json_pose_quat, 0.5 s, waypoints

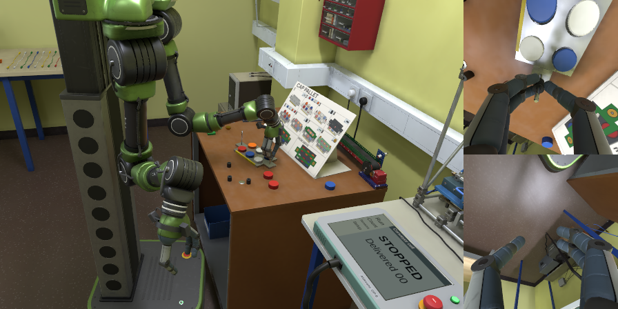R 207 -466 116, 16 0 -99, 55 83 9, 50, tips 0 -34 146, 12 33 146, -12 33 146. L 515 188 54, -2 -10 -100, 70 71 -8, 7, tips 0 13 144, 12 -10 145, -12 -13 146. Base. Camera 294 -1140 826, 4 86 -50, 100 -2 4
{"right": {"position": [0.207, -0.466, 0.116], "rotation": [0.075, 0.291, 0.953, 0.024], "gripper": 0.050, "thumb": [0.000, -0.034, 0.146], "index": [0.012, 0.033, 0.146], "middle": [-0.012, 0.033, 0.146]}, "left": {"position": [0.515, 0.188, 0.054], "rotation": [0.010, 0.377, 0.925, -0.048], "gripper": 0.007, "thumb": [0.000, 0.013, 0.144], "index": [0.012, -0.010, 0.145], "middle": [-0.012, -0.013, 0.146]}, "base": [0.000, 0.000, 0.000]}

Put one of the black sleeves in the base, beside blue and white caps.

{"right": {"position": [0.207, -0.467, 0.116]}, "left": {"position": [0.515, 0.187, 0.027], "rotation": [0.011, 0.377, 0.925, -0.047], "gripper": 0.000, "thumb": [0.000, 0.008, 0.143], "index": [0.012, -0.009, 0.145], "middle": [-0.012, -0.006, 0.143]}}
